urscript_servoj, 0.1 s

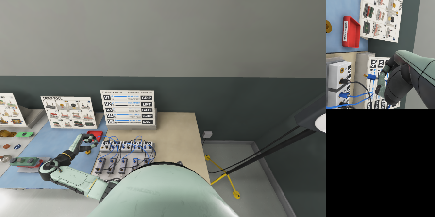R joints -74 26 73 -69 -92 18, 449 451 185, 49 -68 -54, 85 51 13, 0, tips 22 48 128, 25 60 130, 8 54 75, -14 52 67. Torso joints 705. Base. Head 0 49. Camera 108 1 903, 66 0 -75, 0 -100 0
servoj([-1.2878, 0.4591, 1.2735, -1.2092, -1.6074, 0.3200])
rq_move(255)
set_thumb([0.022, 0.048, 0.128])
set_index([0.025, 0.060, 0.130])
set_middle([0.008, 0.054, 0.075])
set_ring([-0.014, 0.052, 0.067])
set_torso([0.705])
set_base([0.000, 0.000, 0.0000])
set_head([0.0014, 0.8513])

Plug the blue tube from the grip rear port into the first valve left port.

servoj([-1.2916, 0.4980, 1.1434, -1.2252, -1.5878, 0.2797])
rq_move(254)
set_thumb([0.025, 0.067, 0.117])
set_index([0.030, 0.042, 0.117])
set_ring([-0.014, 0.052, 0.066])
